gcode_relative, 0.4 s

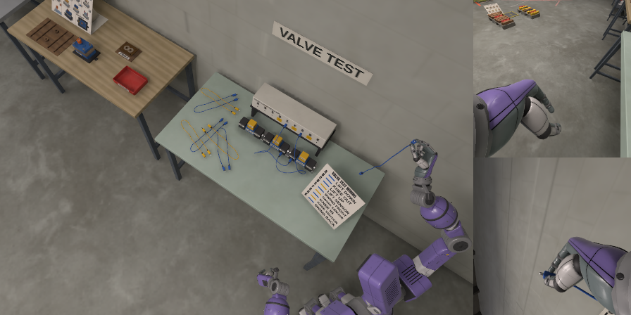R 469 -303 1001, 86 28 42, 11 -92 37, 1, tips 16 35 124, 16 58 125, 7 45 62, -10 43 56. L 419 299 183, 30 -54 -78, -38 -82 42, 13, tips 15 -27 124, 15 -67 125, 6 -43 74, -10 -40 66. Base. Camera 330 605 2198, 34 -23 -91, -53 -85 2

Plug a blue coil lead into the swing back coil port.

T1 G91 G1 X0.0 Y0.0 Z0.0 A0.0 B0.0 C0.0 S0.0
M100 (base) 1.5 4.3 -0.4
